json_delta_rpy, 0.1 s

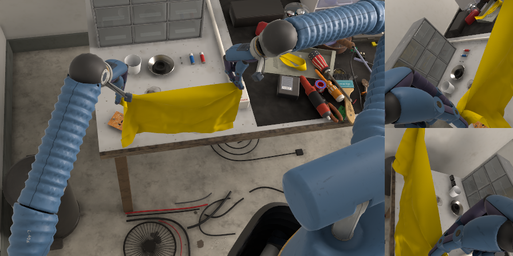R 466 -329 290, -10 1 -99, 99 2 -10, 0, tips 17 27 144, 16 40 141, 6 38 69, -10 36 57. L 706 -91 288, 0 0 -100, -26 97 0, 0, tips 16 -30 144, 15 -43 143, 6 -38 72, -9 -36 58. Camera 142 472 1370, 27 -47 -84, -82 -57 5

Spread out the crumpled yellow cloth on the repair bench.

{"right": {"position": {"x": -1.9, "y": -1.8, "z": 0.1}}, "left": {"position": {"x": 1.3, "y": 1.8, "z": -0.1}}}
